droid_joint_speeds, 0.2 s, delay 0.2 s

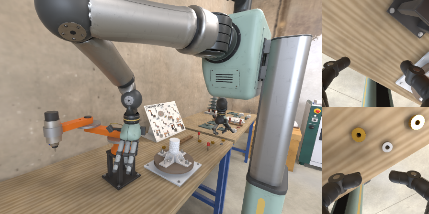R joints 73 92 -125 125 -47 -29 -128, 210 -442 94, -4 -6 -100, -50 -87 7, 35, tips 0 -27 129, 23 102 129, 0 25 130, -23 100 131. L joints 93 74 -124 135 -66 -21 -93, 304 329 180, 0 0 -100, 52 -85 0, 74, tips 0 47 145, 23 -101 131, 0 -45 146, -23 -101 131. Torso joints 880. Base. Camera -127 688 496, 62 -76 -19, -77 -64 4

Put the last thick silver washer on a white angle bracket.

[-0.25, -0.35, -0.16, -0.36, 0.43, 0.07, -0.03, 0.72, 0.000, 0.000, 0.000, 0.000, 0.000, 0.000, 0.000, 0.000, 0.000, 0.000, 0.000, 0.000, 0.00, 0.00, 0.00, 0.00, 0.00, 0.00, 0.00, 0.41, 0.000, 0.000, 0.000, 0.000, 0.000, 0.000, 0.000, 0.000, 0.000, 0.000, 0.000, 0.000, 0.000, 0.000, 0.000, 0.00]
